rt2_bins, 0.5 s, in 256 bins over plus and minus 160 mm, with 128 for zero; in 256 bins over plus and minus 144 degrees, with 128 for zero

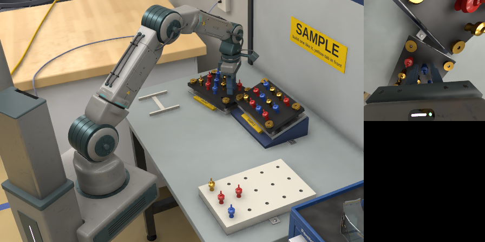R 664 -81 865, -1 0 -100, -96 -29 1, 29. Base. Camera -667 -939 1782, 64 53 -55, 60 -80 -7

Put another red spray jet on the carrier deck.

0 109 115 180 128 128 128 187 128 128 128
